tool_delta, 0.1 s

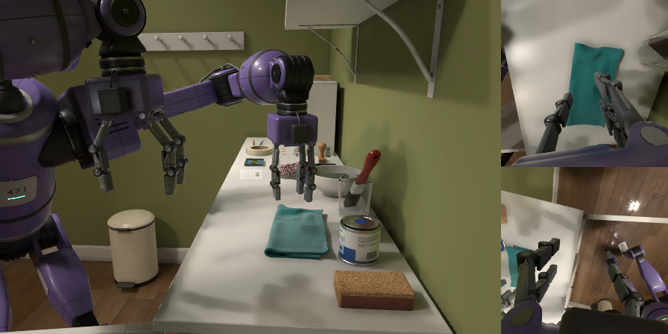R -176 170 563, 7 100 -1, -100 7 7, 100. L 86 254 778, 0 100 0, 98 0 21, 50. Camera 348, 0 25 97, 100 1 0

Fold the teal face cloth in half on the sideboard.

R521541491496500500500 L484489500500500530500
